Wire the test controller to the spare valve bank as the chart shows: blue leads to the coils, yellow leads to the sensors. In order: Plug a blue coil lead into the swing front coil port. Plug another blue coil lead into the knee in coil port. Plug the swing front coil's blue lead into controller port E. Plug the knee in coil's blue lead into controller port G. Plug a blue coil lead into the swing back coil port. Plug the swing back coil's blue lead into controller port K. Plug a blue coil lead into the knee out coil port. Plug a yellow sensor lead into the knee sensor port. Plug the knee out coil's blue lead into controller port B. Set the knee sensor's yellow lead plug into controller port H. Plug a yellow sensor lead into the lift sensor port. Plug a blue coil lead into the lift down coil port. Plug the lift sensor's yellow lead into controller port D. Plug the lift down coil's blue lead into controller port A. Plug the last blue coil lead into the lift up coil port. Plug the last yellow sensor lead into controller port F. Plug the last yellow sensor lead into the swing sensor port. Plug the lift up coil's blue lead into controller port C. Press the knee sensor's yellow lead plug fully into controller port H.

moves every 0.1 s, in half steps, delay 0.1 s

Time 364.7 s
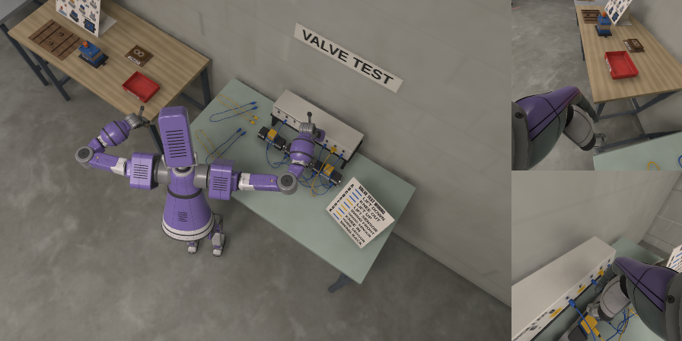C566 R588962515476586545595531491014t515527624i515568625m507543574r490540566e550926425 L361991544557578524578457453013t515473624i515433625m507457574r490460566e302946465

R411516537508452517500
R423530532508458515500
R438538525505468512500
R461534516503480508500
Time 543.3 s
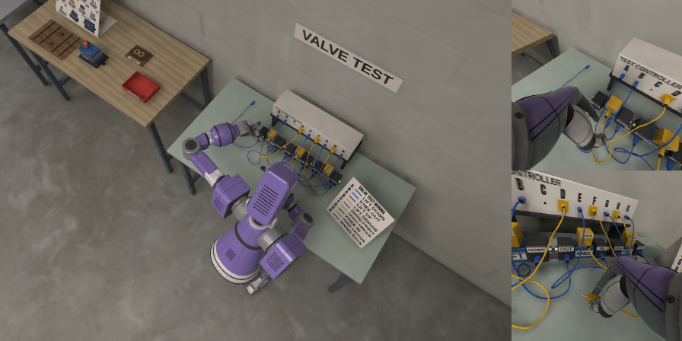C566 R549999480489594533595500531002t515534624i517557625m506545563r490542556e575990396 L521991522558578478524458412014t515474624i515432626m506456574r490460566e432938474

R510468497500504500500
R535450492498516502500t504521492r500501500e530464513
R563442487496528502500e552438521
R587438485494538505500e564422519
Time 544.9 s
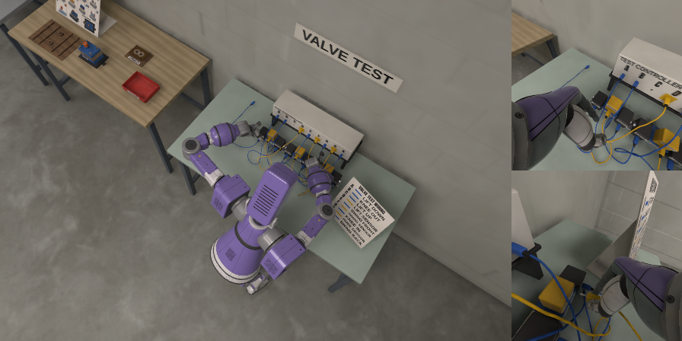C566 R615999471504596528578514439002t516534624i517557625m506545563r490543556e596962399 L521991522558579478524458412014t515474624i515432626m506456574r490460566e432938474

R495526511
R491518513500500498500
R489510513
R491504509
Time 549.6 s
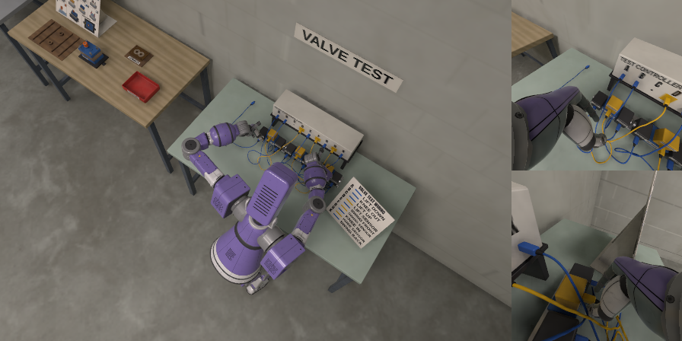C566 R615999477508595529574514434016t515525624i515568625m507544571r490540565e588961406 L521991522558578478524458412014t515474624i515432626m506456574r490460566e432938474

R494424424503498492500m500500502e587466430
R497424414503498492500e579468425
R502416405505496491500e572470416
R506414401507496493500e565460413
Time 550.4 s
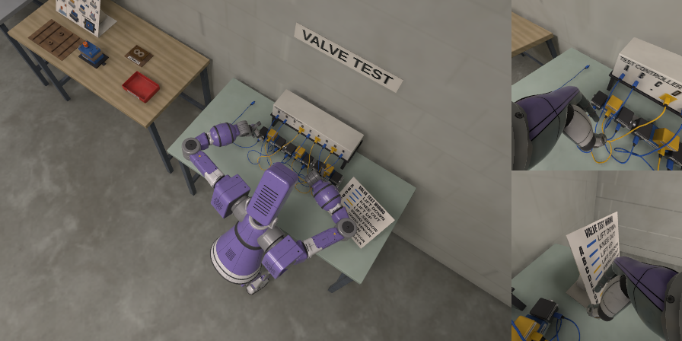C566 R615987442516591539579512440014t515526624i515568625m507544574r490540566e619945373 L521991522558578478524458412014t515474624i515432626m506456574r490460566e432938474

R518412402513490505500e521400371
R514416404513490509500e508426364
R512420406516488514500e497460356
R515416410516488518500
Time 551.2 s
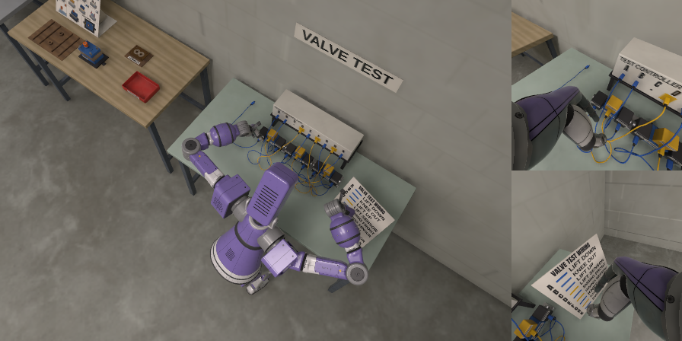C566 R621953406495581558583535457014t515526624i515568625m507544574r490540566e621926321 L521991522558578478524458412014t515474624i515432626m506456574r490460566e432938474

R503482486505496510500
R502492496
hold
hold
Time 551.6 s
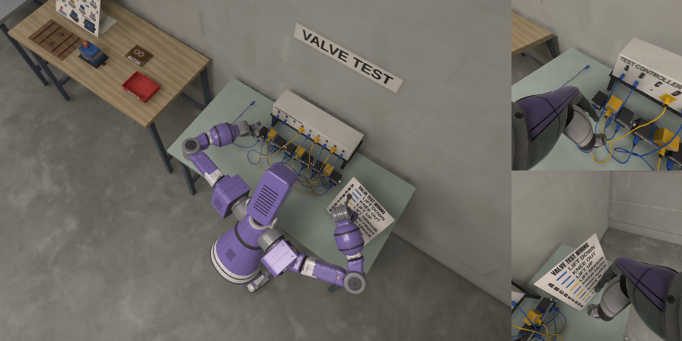C566 R621948403487578561582543462014t515526624i515568625m507544574r490540566e619926314 L521991522558578478524458412014t515474624i515432626m506456574r490460566e432938474

hold
B503502500
B511507500
B524515499
B536523498
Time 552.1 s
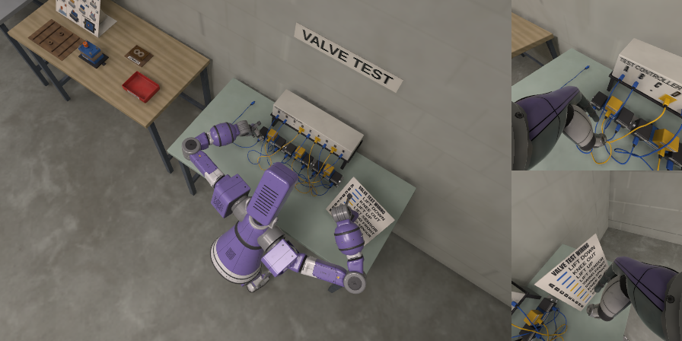C566 R621948403488578562582543462014t515526624i515568625m507544574r490540566e619926316 L521990523558579478524458412014t515474624i515432626m506456574r490460566e433938476

L503506510498502500500 B546529498
B550531498
B550531498
B545528498
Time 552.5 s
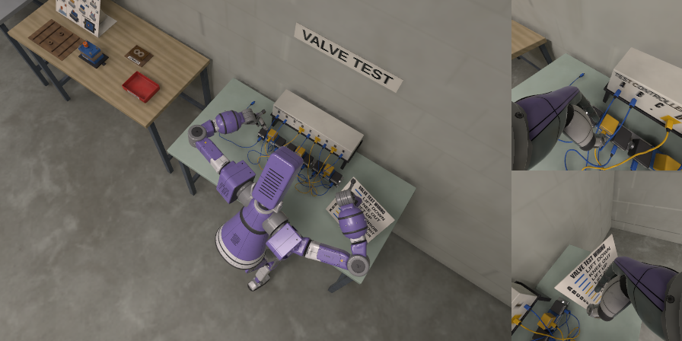C566 R628948424488578561582543462014t515526624i515568625m507544574r490540566e625926335 L529991543558578477523458412014t515474624i515432626m506456574r490460566e440938496

B535522499
B522514499
R497498490 B509506499
hold
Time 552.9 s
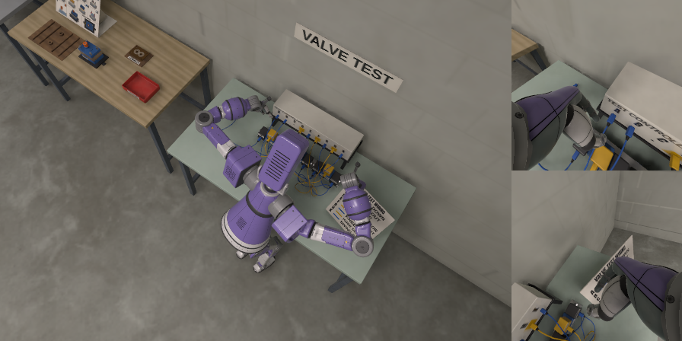C566 R634949442488578561582543461014t515526624i515568625m507544574r490540566e631926352 L536991562557578476522457412014t515474624i515432626m506456574r490460566e446938514

hold
hold
hold
hold
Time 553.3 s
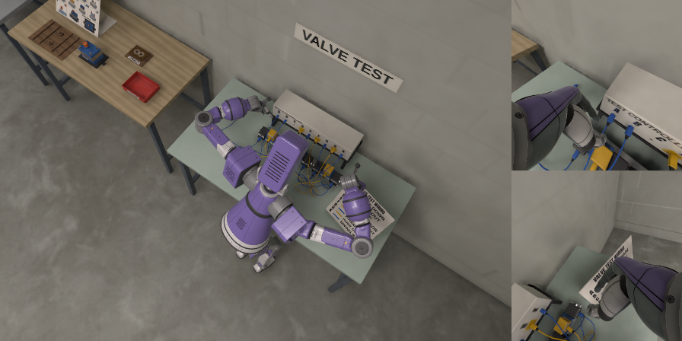C566 R634948440488578561582543461014t515526624i515568625m507544574r490540566e631926352 L535990560558578477522458412014t515474624i515432626m506456574r490460566e446938514

hold
hold
hold
hold
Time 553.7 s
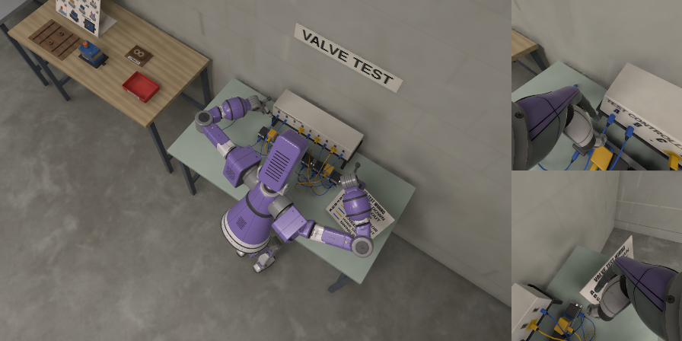C566 R634948440488578561582543461014t515526624i515568625m507544574r490540566e631926352 L535991561558578477522458412014t515474624i515432626m506456574r490460566e446938514

L493508511502496502500
L484518522506492501500
L470536541511484505500
L458550559515478506500
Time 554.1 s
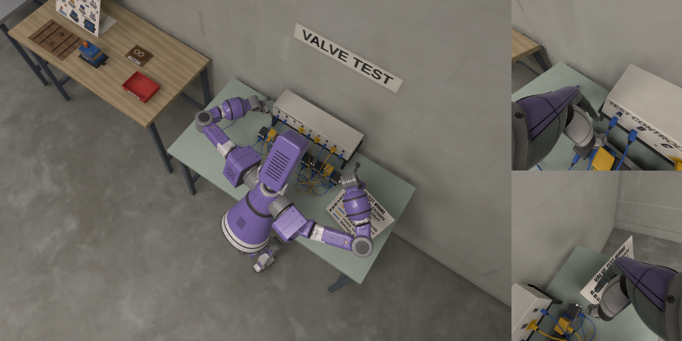C566 R634948440488578561582543461014t515526624i515568625m507544574r490540566e631926352 L534993563558579480525460412014t515474624i515432626m506456574r490460566e446938514

L449560570517474510500
L444564576517470512500
L446562580517468512500
L452562581518470514500
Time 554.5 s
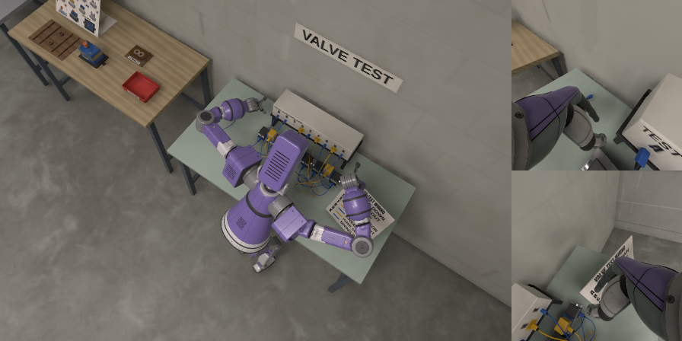C566 R634948440488578561582543461014t515526624i515568625m507544574r490540566e631926352 L523999578554584499543471414014t515474624i515432626m506456574r490460566e447939515

L454564581518470514500
L454566581516468516500
L454568577516470516500
L455570571514472517500
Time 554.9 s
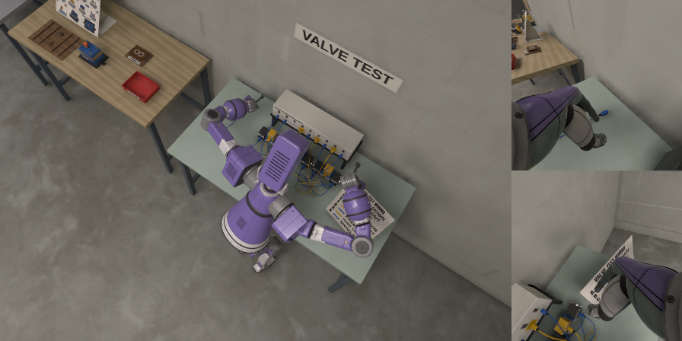C566 R634948440488578561582543461014t515526624i515568625m507544574r490540566e631926352 L513999596543588519563486424014t515474624i515432626m506456574r490460566e455944521

L462566562511476513500
L473558549509480511500
L487542532e544524515
L496530519502494504500
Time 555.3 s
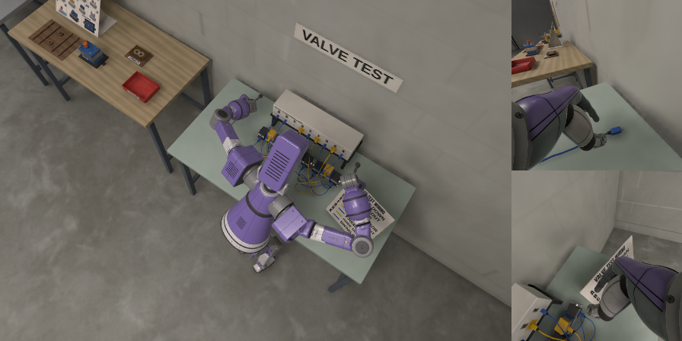C566 R634948440488578561582543461014t515526624i515568625m507544574r490540566e631926352 L504999609530590532576498435014t515474624i515432626m506456574r490460566e466952526

hold
L500506500
hold
hold
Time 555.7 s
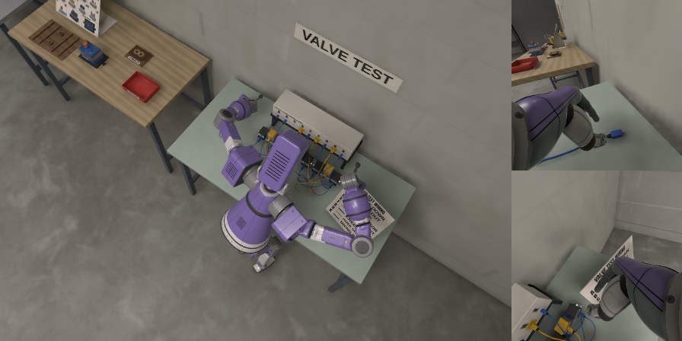C566 R634948440488578561582543461014t515526624i515568625m507544574r490540566e631926352 L503999612528590534577500437014t515474624i515432626m506456574r490460566e470954527

L507508507500502500500
L514518517500504500500
L523532524500508500500
L525542528500510500500
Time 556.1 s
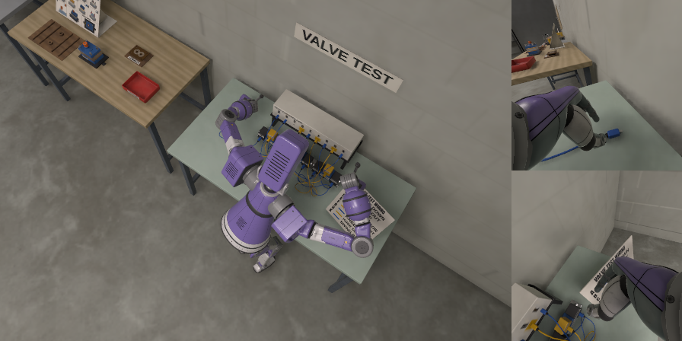C566 R634948440488578561582543461014t515526624i515568625m507544574r490540566e631926352 L505999614529590533576500435014t515474624i515432626m506456574r490460566e473956528

L523546524500508500500
L516544518502504500500
L507530511502502500500
L502520504
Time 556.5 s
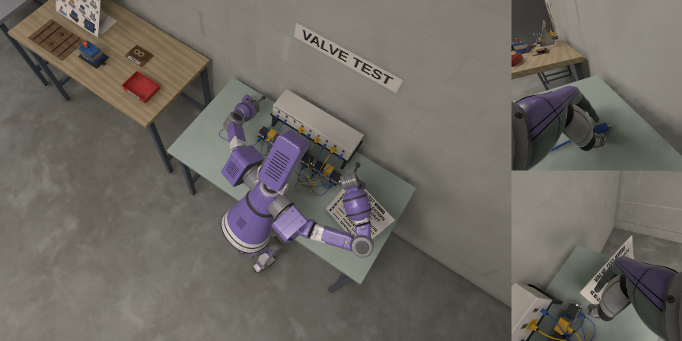C566 R634948440488578561582543461014t515526624i515568625m507544574r490540566e631926352 L509999618530590532573500431014t515474624i515432626m506456574r490460566e483963529

L498508502
hold
hold
Lt500498501i500502500
Lt500493499i501508498
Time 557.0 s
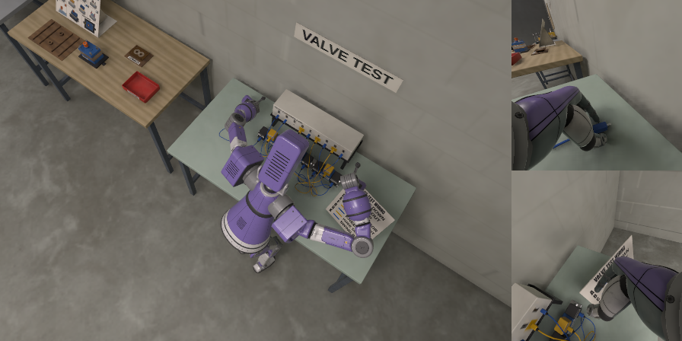C566 R634949440488578561582543461014t515526624i515568625m507544574r490540566e631926352 L509999619531590532572500431015t515474624i515432626m506456574r490460566e485965529

Lt501484496i502517495m500500497r500500497
Lt499499500i499500500m500500501r500500501
Lr500500501
L500500500500500500500t498506501i499492502m500500502
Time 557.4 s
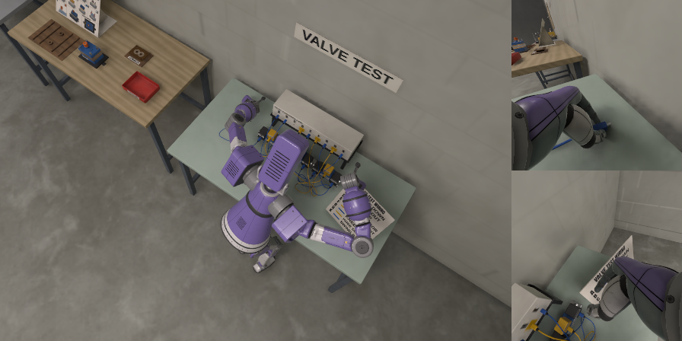C566 R634949440488578561582543461014t515526624i515568625m507544574r490540566e631926352 L509999619531590532572500431005t517467623i516439624m506456573r490460565e485965529

Lt497506501i499494501
Lt497506501i499495501
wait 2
L500504498t499497500i500503500
L498504496498500502500t499495500i500506500
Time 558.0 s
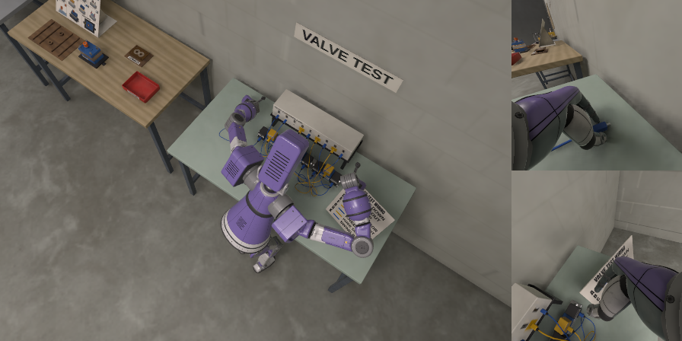C566 R634948440488578561582543461014t515526624i515568625m507544574r490540566e631926352 L509999619531590532572500431013t515472624i515433626m506456574r490460566e485965529

hold
L498500498t499495500i500507500
L500492500t499495500i501507500
L500480500t499495500i501507500
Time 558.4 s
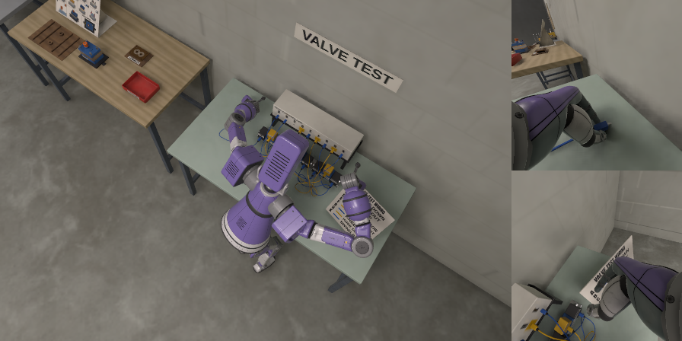C566 R634949440488578561582543461014t515526624i515568625m507544574r490540566e631926352 L509999618530590531572500431005t516468625i515439626m506456574r490460566e484965529

R500500500 L498468500t501495498i501506498
L496462498t502487495i503514494m500500497r500500498
L494456497t503478491i504521490r500500497
L494452499t503477491i504522490m500500497
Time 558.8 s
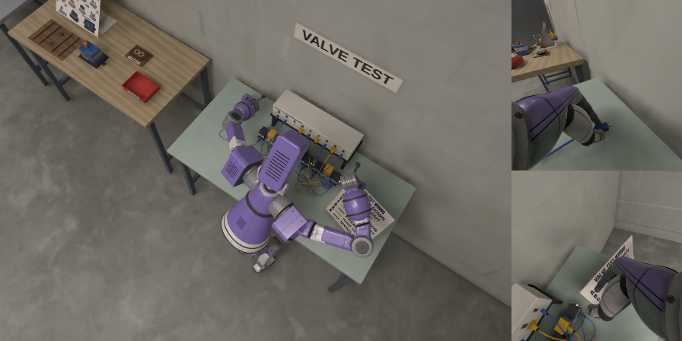C566 R634948440488578561582543461014t515526624i515568625m507544574r490540566e631926352 L508999618530590531573500431003t515467625i516442626m506456574r490460566e480961529

L496458498t503477491m500500497r500500497
L498472496m500500497r500500497
Lm500500497
L500496500m500500497r500500497
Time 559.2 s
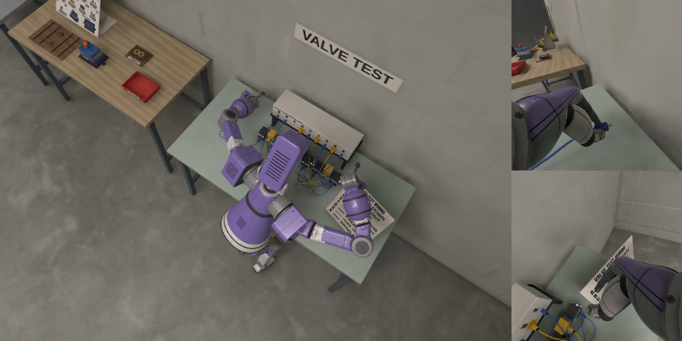C566 R634949440488578561582543461014t515526624i515568625m507544574r490540566e631926352 L508999618530590531572500431001t515466624i516443625m506456569r490460562e475956529

hold
Lm500500497r500499497
hold
L500498498m500500497r500499498
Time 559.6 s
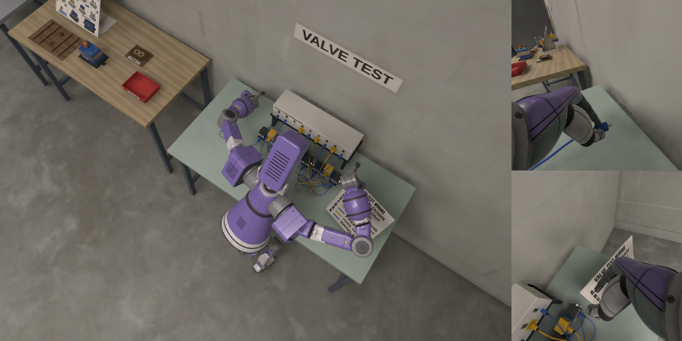C566 R634949440488578561582543461014t515526624i515568625m507544574r490540566e631926352 L508999618530590531572500431001t515466624i516443625m506456566r490459558e475956529

L501488494500504498500
L506474483500508498500
L512452461498518496500m500499499r500499499
L522434439495528494500
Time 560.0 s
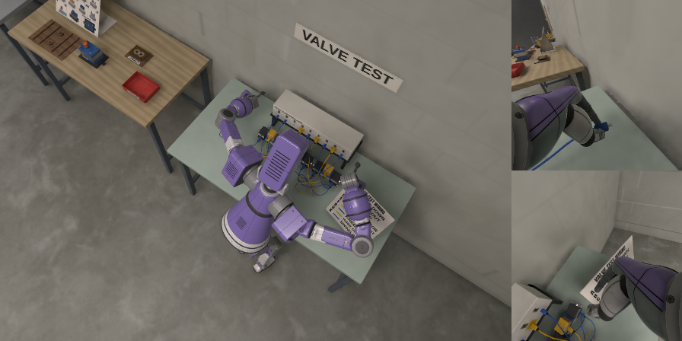C566 R634949441488578561582543461014t515526624i515568625m507544574r490540566e631926352 L509999615532590530569499428001t515466624i516443625m506456564r490458557e472954528

L526428427493538493500
L532434418491544493500
L533440412491546493500
L533444408491546493500
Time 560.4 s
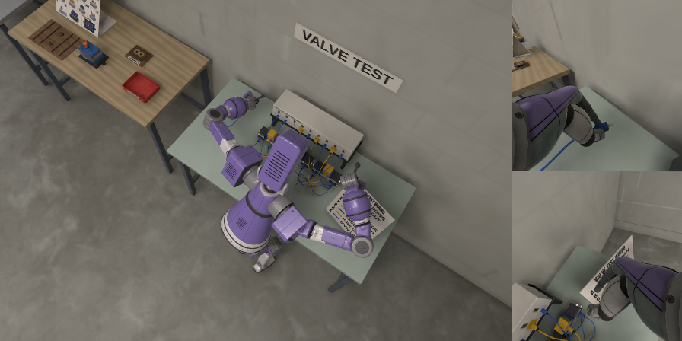C566 R634949440488578561582543461014t515526624i515568625m507544574r490540566e631926352 L515999599542589516547493412002t515466624i516443625m506455563r490458556e456944522

L530446404489548493500
L532448402487548493500e454474461
L536452402487550495500e462484466
L538458405487550495500t505478492r500499500
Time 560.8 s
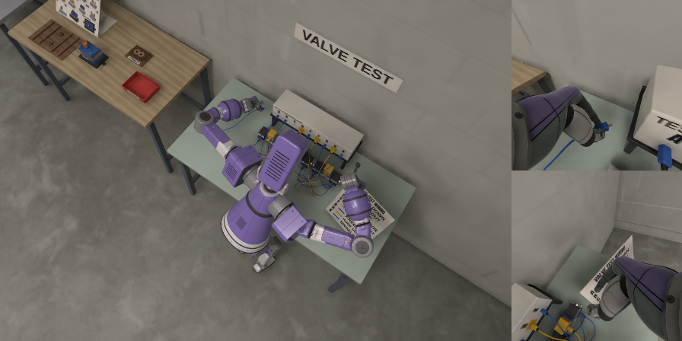C566 R634949440488578561581543461014t515526624i515568625m507544574r490540566e631926352 L522999578548588495516486402002t515466624i516443625m506455563r490458556e445937514

L540460403486550497500
L542466399486550499500
L541468397486552499500
L541470395486552499500t503477491i504521491
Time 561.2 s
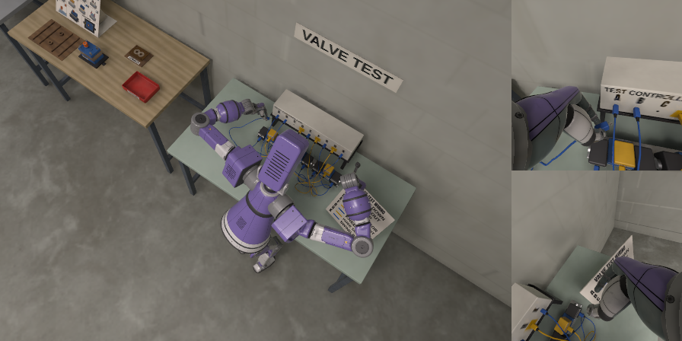C566 R634949440488578561582543461014t515526624i515568625m507544574r490540566e631926352 L530996557542586471481477404002t517466624i516443625m506455563r490457556e441935509

L543478395486552501500
L542486401488548501500
L539492413488542501500
L533494428490534503500
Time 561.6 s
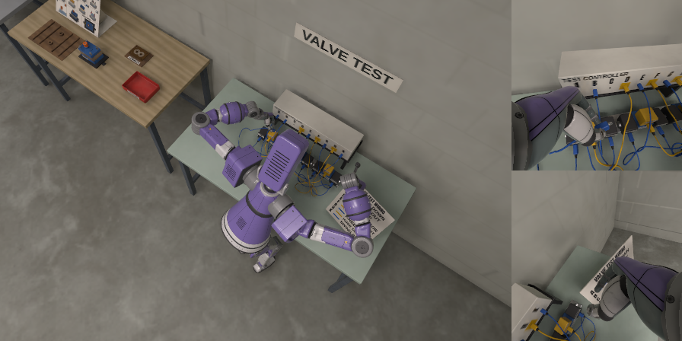C566 R634949440488578561582543461014t515526624i515568625m507544574r490540566e631926352 L538992535528583452450470419002t517466624i516443625m506455563r490457556e442935510

L521496454494524503500
L511500473496516500500
L505502487
hold
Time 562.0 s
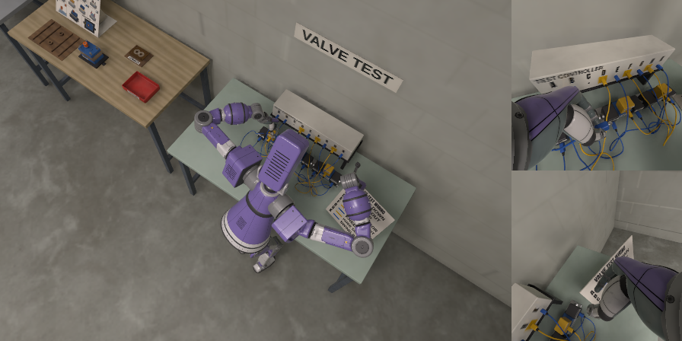C566 R634949440488578561582543461014t515526624i515568625m507544574r490540566e631926352 L542991526519581445438466429002t517466624i516443625m506455563r490457556e445936513

L500500500
hold
Lt501477491
hold
B500500501
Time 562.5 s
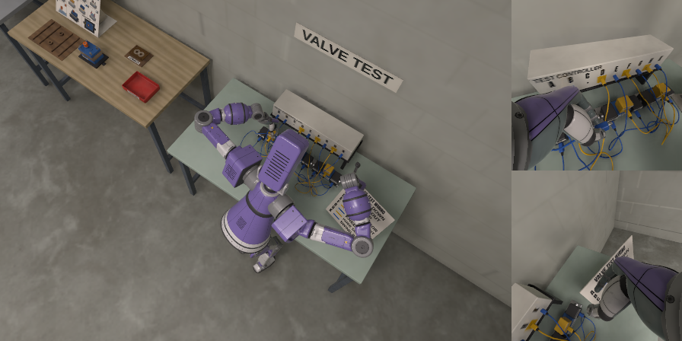C566 R634949440488578561582543461014t515526624i515568625m507544574r490540566e631926352 L542992525519581445438466429002t516466624i516443625m506455563r490457556e445936513

B499500507
B497500520
B495500535
B493500550
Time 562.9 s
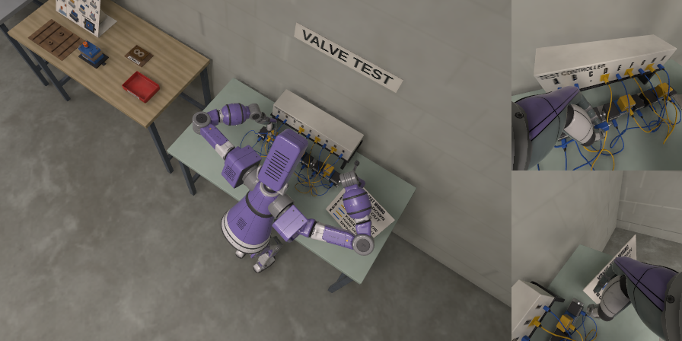C566 R633949444486578561583543464014t515526624i515568625m507544574r490540566e632926354 L537992526521581445441466427002t516466624i516443625m506455563r490457556e442936511

B491499560
B490499568
B490499573
B489500577
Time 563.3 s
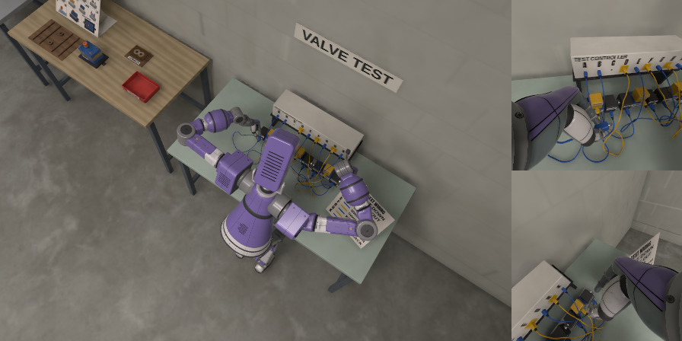C566 R622949461475578557588543480014t515526624i515568625m507544574r490540566e637926371 L514992524530581450455466417002t516466624i516443625m506455563r490457556e425936494

B489500575
B490500571
B491499562
B493499553
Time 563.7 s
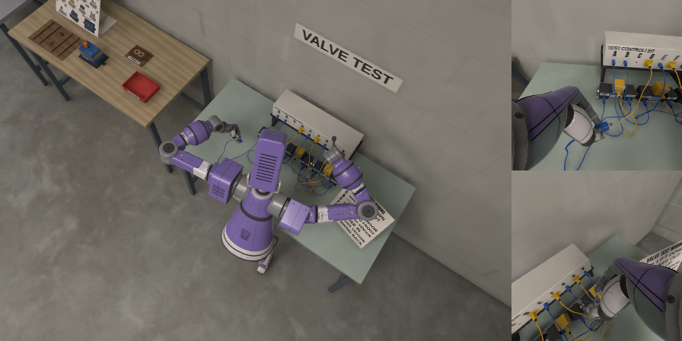C566 R606948478464578551590543499014t515526624i515568625m507544574r490540566e640926394 L487991517541581458474466410002t516466624i516443625m506455563r490457556e406936469

B495499539
L500500502498500502500 B497500525
L500500502 B498500511
hold
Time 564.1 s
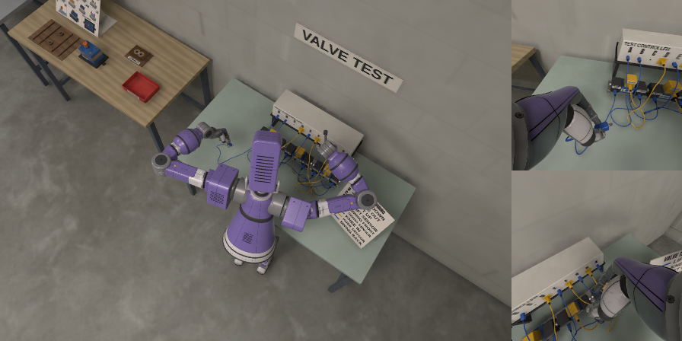C566 R598949485459578547590543508014t515526624i515568625m507544574r490540566e640926407 L475991511544581462483465408002t516466624i516443625m506455563r490457556e398936452

hold
hold
hold
hold
L506488501500498500500
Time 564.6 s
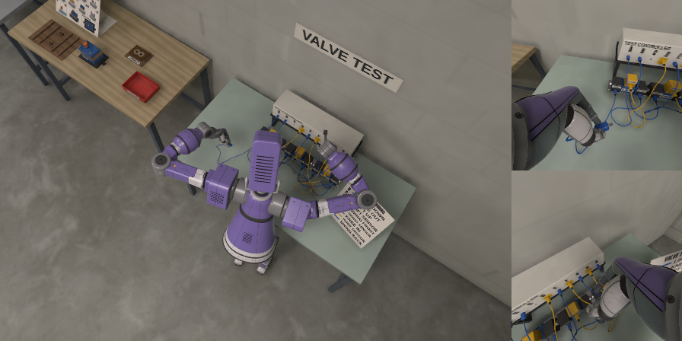C566 R598949485459578547590543508014t515526624i515568625m507544574r490540566e640926407 L475991511544581461483465408002t516466624i516443625m506455563r490457556e398937452

L517476504502492500500
L541474510504482502500
L568480515504470504500
L592492518507460505500
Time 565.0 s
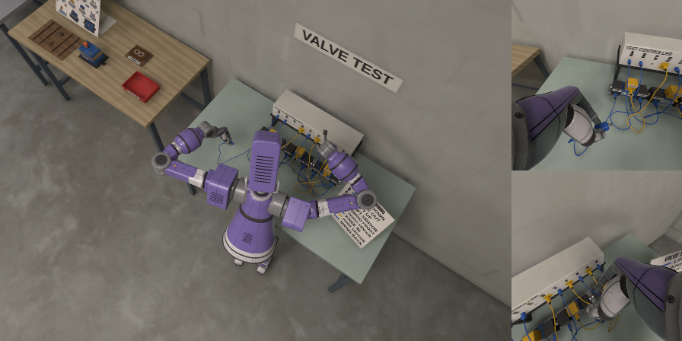C566 R598949485459578547590543508014t515526624i515568625m507544574r490540566e640926407 L479988512546582465489466406002t516466624i516443625m506455563r490457556e399937454

L607504521507456507500
L611510522507454507500t504477491
L607512525509454505500
L607518525509452507500e621542620
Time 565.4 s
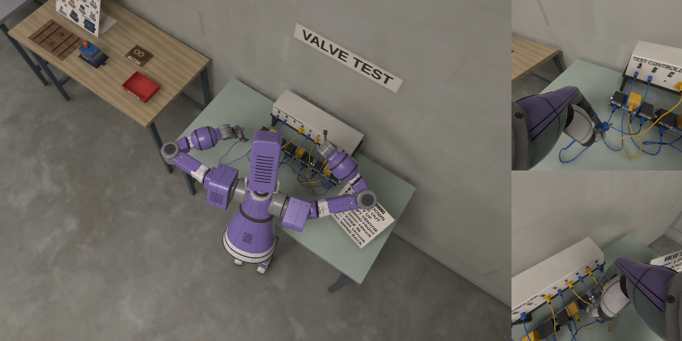C566 R598949485459578547590543508014t515526624i515568625m507544574r490540566e640926407 L500988518549585483519470406002t516466624i516443625m506455563r490457556e409945475

L605522525507454507500
L605526527505456508500
L606532529503456510500
L608532531503456510500
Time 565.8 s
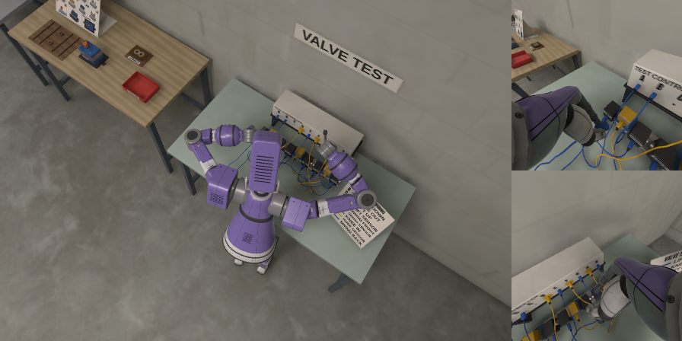C566 R598949485459578547590543508014t515526624i515568625m507544574r490540566e640926408 L522992524548588503550476416002t517466624i516443625m506455563r490457556e437953497

L612530532503458510500e664518533
L613534538503458510500e665510517
L607536543501460510500
L597536542501464508500
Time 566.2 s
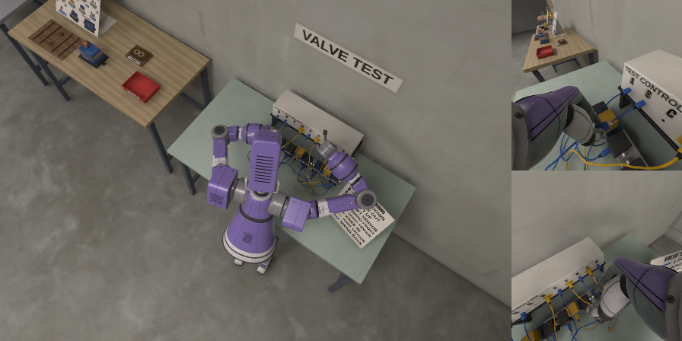C566 R598948485459578547590543508014t515526624i515568625m507544574r490540566e640926407 L544998532538591518574482435002t517466624i516443625m506455563r490457556e471958505

L585528539501472506500
L562522534500482504500
L535512526
L518506522500498500500
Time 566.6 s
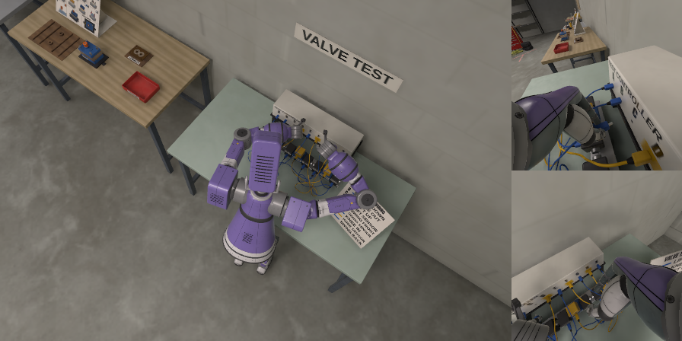C566 R598949485459578547590543508014t515526624i515568625m507544574r490540566e640926408 L562999541529592525587486452002t517466624i516443625m506455563r490457556e497959501

L510504519
L506502515
L505502510t502477491
L505502508502500498500
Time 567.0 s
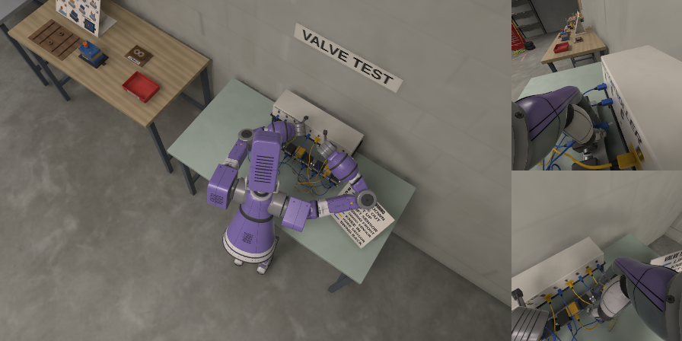C566 R598949485459578547590543508014t515526624i515568625m507544574r490540566e640926407 L565999545528593525587486453002t517466624i516443625m506455563r490457556e502958500

L503502506
hold
L500500502
hold
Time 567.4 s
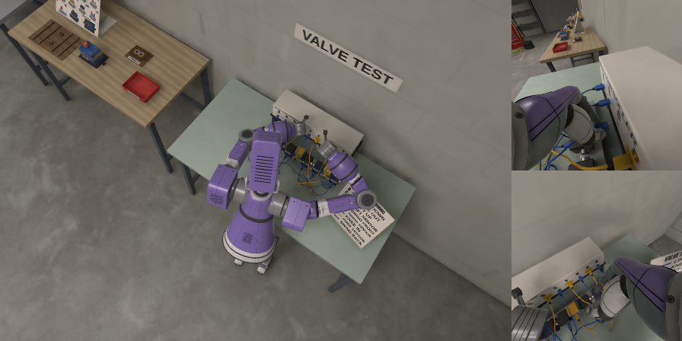C566 R598949485459578547590543508014t515526624i515568625m507544574r490540566e640926407 L565999546529592526587486453002t517466624i516443625m506455563r490457556e502958499

hold
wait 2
L502500502498510502500
L504500504496518502500
L505500506496516502500
